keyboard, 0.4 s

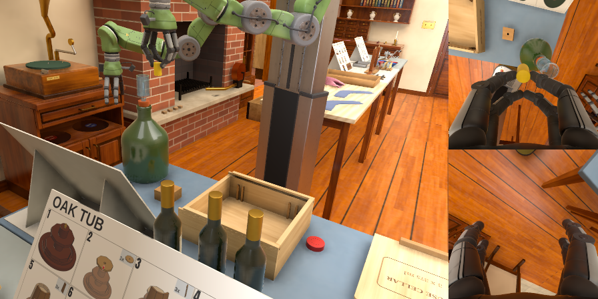R -438 401 1404, 0 100 0, 11 -1 -99, 126, tips 18 -74 147, 18 74 147, -18 74 147, -18 -74 147. L -180 184 1045, 0 100 0, -93 0 38, 17, tips 18 16 147, 18 -17 146, -18 -6 143, -18 8 143. Base. Camera 1336, 2 40 92, 100 -6 0

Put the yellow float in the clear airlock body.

L> a43 r10 w25 x15 index 0 -1 1 middle 0 -1 1 ring 0 1 1
